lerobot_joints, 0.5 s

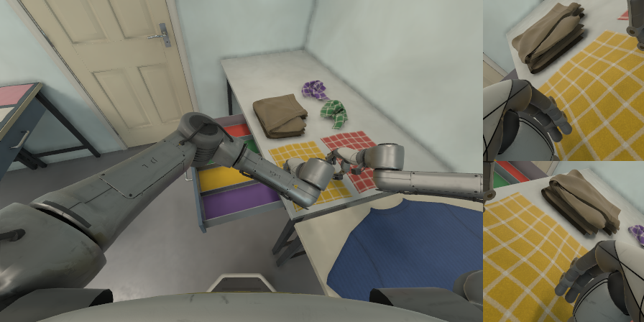R joints 46 80 -89 108 21 -21 68, 578 -395 843, 1 0 -100, 94 34 1, 36, tips 14 24 134, 25 77 135, 7 77 135, -12 78 131. L joints 79 -2 -102 85 41 -84 125, 530 -219 842, 0 1 -100, -99 -14 0, 36, tips 14 -24 134, 25 -77 135, 7 -77 135, -11 -77 131. Torso joints 779. Base. Head 0 52. Camera 131 -4 1471, 62 0 -79, 0 -100 0
{"right_j1.pos": 46.5, "right_j2.pos": 80.1, "right_j3.pos": -88.7, "right_j4.pos": 108.3, "right_j5.pos": 21.2, "right_j6.pos": -21.3, "right_j7.pos": 68.1, "right_grip.pos": 35, "right_thumb_x.pos": 14.3, "right_thumb_y.pos": 24.4, "right_thumb_z.pos": 133.7, "right_index_x.pos": 24.7, "right_index_y.pos": 76.7, "right_index_z.pos": 135.0, "right_middle_x.pos": 6.5, "right_middle_y.pos": 77.3, "right_middle_z.pos": 135.0, "right_ring_x.pos": -11.5, "right_ring_y.pos": 78.0, "right_ring_z.pos": 131.1, "left_j1.pos": 78.6, "left_j2.pos": -2.5, "left_j3.pos": -102.1, "left_j4.pos": 85.1, "left_j5.pos": 41.3, "left_j6.pos": -84.4, "left_j7.pos": 125.3, "left_grip.pos": 35, "left_thumb_x.pos": 14.3, "left_thumb_y.pos": -24.3, "left_thumb_z.pos": 133.9, "left_index_x.pos": 24.6, "left_index_y.pos": -77.2, "left_index_z.pos": 134.9, "left_middle_x.pos": 6.9, "left_middle_y.pos": -76.8, "left_middle_z.pos": 135.4, "left_ring_x.pos": -11.4, "left_ring_y.pos": -77.2, "left_ring_z.pos": 131.4, "t1.pos": 779.3, "forward.pos": 0.0, "left.pos": 0.0, "turn_left.pos": 0.0, "pan.pos": -0.1, "tilt.pos": 51.6}

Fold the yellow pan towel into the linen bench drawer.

{"right_j1.pos": 44.8, "right_j2.pos": 79.1, "right_j3.pos": -87.7, "right_j4.pos": 106.9, "right_j5.pos": 19.9, "right_j6.pos": -21.1, "right_j7.pos": 69.0, "right_grip.pos": 35, "right_thumb_x.pos": 14.4, "right_thumb_y.pos": 24.2, "right_thumb_z.pos": 133.8, "right_index_x.pos": 24.6, "right_index_y.pos": 77.4, "right_index_z.pos": 135.0, "right_middle_x.pos": 6.5, "right_middle_y.pos": 77.2, "right_middle_z.pos": 135.5, "right_ring_x.pos": -11.5, "right_ring_y.pos": 77.4, "right_ring_z.pos": 131.2, "left_j1.pos": 75.9, "left_j2.pos": -3.2, "left_j3.pos": -101.5, "left_j4.pos": 83.3, "left_j5.pos": 38.7, "left_j6.pos": -85.1, "left_j7.pos": 124.3, "left_grip.pos": 35, "left_thumb_x.pos": 14.4, "left_thumb_y.pos": -24.0, "left_thumb_z.pos": 133.9, "left_index_x.pos": 25.1, "left_index_y.pos": -77.0, "left_index_z.pos": 135.4, "left_middle_x.pos": 7.0, "left_middle_y.pos": -76.8, "left_middle_z.pos": 135.4, "left_ring_x.pos": -11.5, "left_ring_y.pos": -77.2, "left_ring_z.pos": 131.4, "t1.pos": 778.2, "forward.pos": 0.0, "left.pos": -0.1, "turn_left.pos": 0.0, "pan.pos": -0.1, "tilt.pos": 51.6}
